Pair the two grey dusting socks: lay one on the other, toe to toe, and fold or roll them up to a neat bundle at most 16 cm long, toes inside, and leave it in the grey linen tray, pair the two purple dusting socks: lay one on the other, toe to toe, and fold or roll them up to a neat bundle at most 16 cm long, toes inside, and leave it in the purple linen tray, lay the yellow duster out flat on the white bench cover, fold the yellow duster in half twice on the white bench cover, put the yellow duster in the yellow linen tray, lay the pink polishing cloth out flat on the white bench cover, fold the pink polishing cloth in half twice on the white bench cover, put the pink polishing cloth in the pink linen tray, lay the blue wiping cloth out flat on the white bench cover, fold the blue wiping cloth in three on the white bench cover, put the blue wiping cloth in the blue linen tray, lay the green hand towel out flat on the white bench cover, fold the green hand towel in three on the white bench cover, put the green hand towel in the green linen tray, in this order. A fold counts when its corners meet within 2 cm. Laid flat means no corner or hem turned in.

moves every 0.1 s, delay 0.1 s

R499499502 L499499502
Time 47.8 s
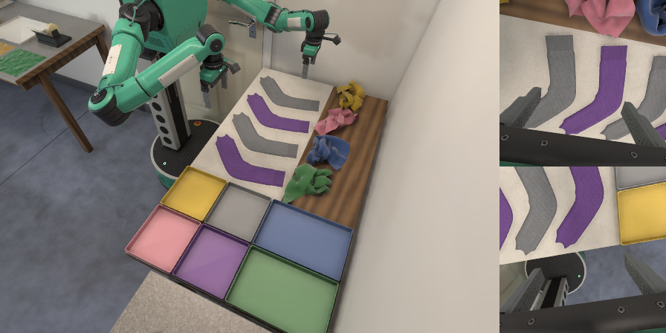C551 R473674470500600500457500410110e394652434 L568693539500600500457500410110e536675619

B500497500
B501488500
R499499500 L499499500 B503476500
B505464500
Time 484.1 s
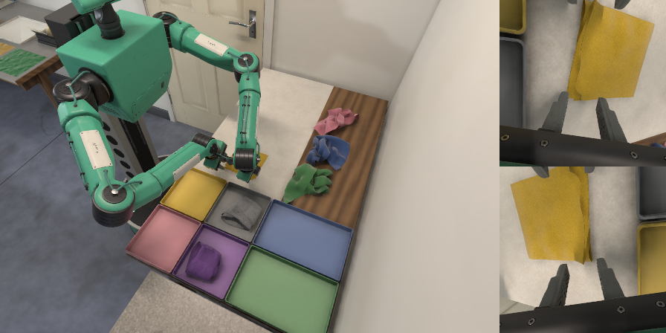C551 R476744450525591533464540416038e412670358 L504745438509591540543460581038e500666505

R495485506487501507503 L503483503486499506503e516492528
R497485508487501507500 L505485506487498506500
R498487509488501507503 L505487508487498505503
R497490510489501506500 L505489509488499504500
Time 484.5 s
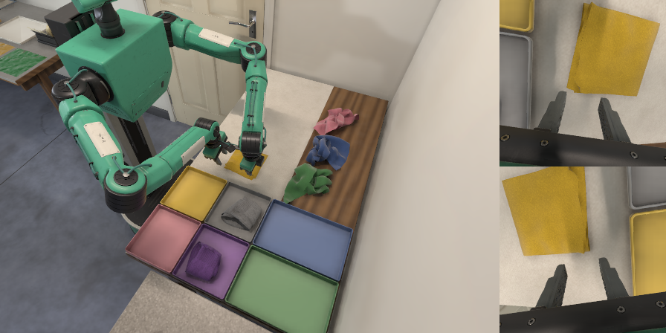C551 R474737452515598514460519410047e425659367 L506738439500598520543481588047e509662520

R497491510490501506503 L505490508490499504503
R498492509491501505500 L504492507491499504500
R499494507493501504500 L503494506493499503500
R498497504496500502500 L501496504496500502500
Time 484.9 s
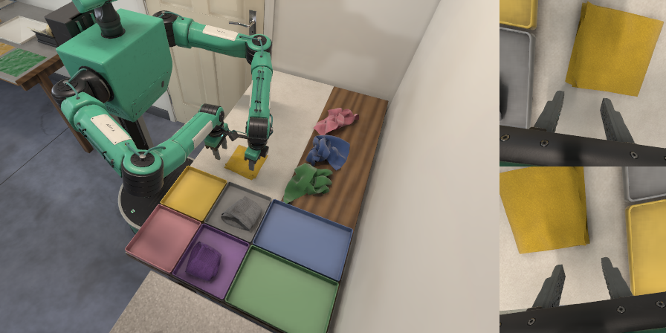C551 R474734456507600500458503410050e434655374 L508734442495600506543497590050e512662531

hold
R499499500
hold
hold
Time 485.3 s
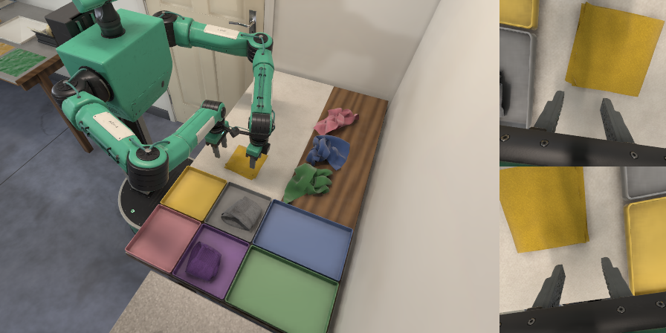C551 R474734456506600498458501409050e435654375 L509734442494600504543499590050e513662532

hold
L499501501499496499497
L498504500499492499494
L497507501500490499500
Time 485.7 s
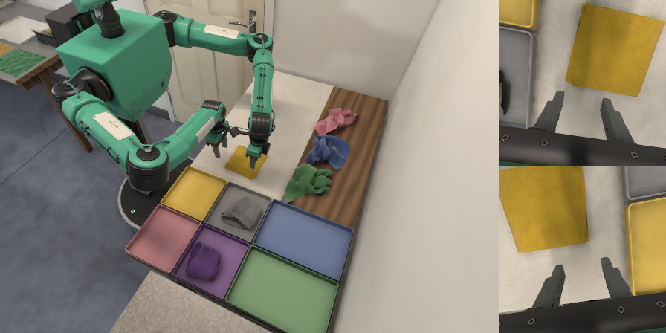C551 R474734456506600498458501409050e435654375 L509734442494600503541500591048e513662532

L498508500500488499496e499503496
L498509500500486499500e499503496
L497510500500485499497
L497511500500484498500
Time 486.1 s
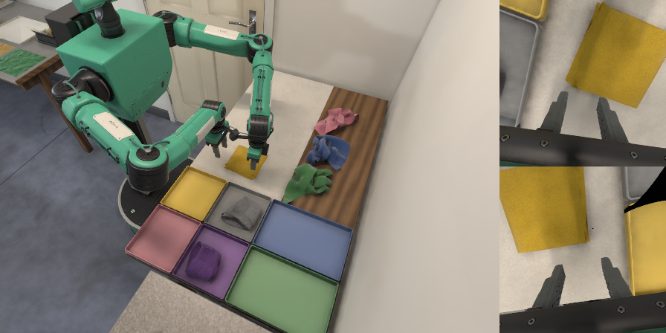C551 R474734456506600498458501409050e435654375 L508738442495600502522499598037e512664532

L497511500500482498497
L497512501500481498500
L496512501500481498497
L497512501499481498500
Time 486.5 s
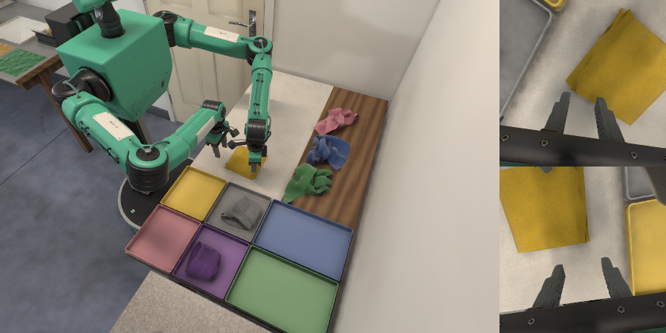C551 R474734456506600498458501409050e435654375 L507743442497600501499499600034e512666532

L497512500499482498500e499506498
L498513501500485499500e499505497
L498511501500488499500
L499510501500492499500
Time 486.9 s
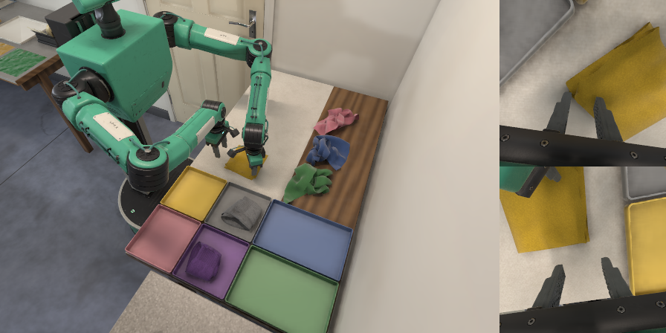C551 R474734456506600498458501409050e435655375 L506748442499600500474499597031e512669532

L498509501500496499503
L498508500
L499506500500499500496
L500503499
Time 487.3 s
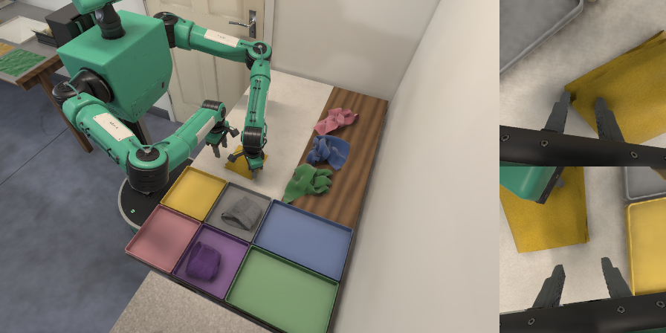C551 R474734456506600498458501409050e435655375 L506753442500600500466500594034e511671531

L501501498
L501500496
L501499495
L501499495
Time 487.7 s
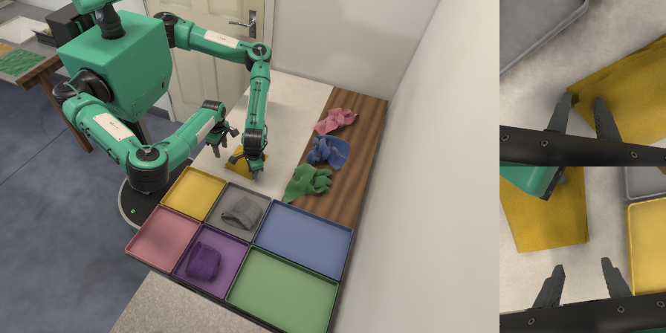C551 R474734456506600498458501409050e435655375 L506754441500600500466499594030e511672530

L501499496
hold
L499499499
hold
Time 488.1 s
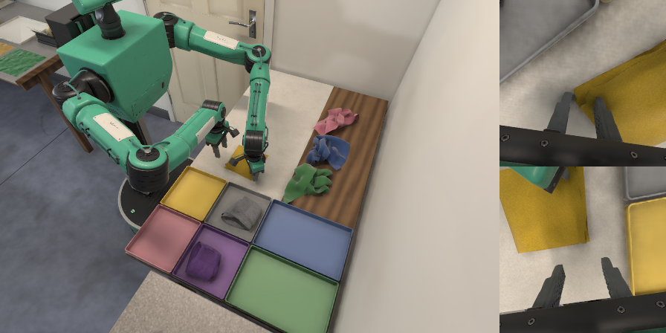C551 R474734456506600498458501409050e435655375 L507754439500600500466499594030e510672528

hold
L500499499
L500499497
L501499495
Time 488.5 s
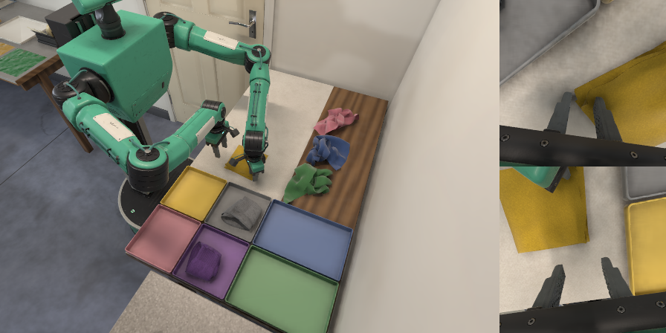C551 R474734456506600498458501409050e435655375 L507754439500600500466500594030e510672528

L502499495
L502499495
L501499495
L501499496
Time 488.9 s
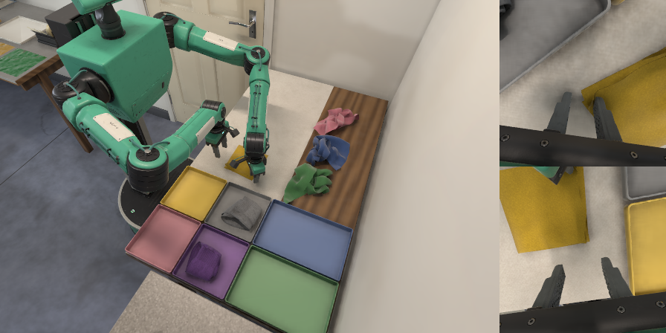C551 R474734456506600498458501409050e435655375 L508754436500600500466499594030e509673525

L501499496
L501499496
L501500496
hold
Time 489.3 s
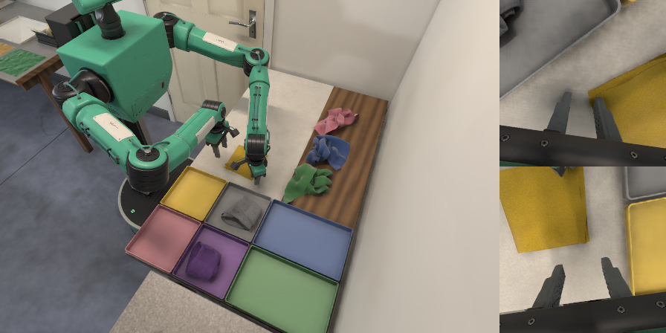C551 R474734456506600498458501409050e435655375 L509754434500600501466499594030e509673524

L499500499
L499500500
hold
L500500500
L500498500500500500503
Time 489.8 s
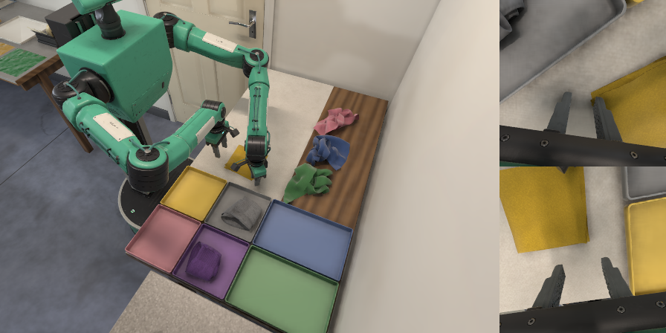C551 R474734456506600498458501409050e435655375 L509754433500600501466499594031e508673523

L499495501
L499491502
L498487504
L497484506500500500505
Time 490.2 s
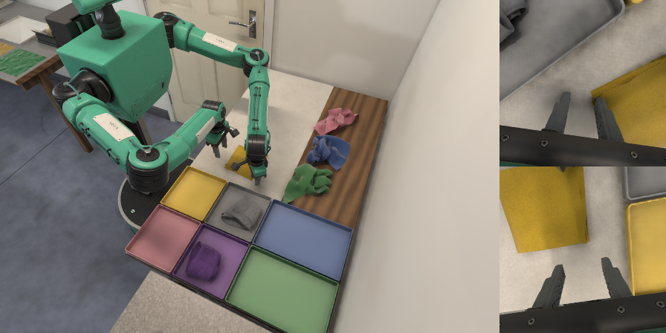C551 R474734456506600498458501409050e435655375 L509753434500600501466499594034e509673523

L496484508e504490507
L497486509500500500503e504490508
L497488510
L496489511
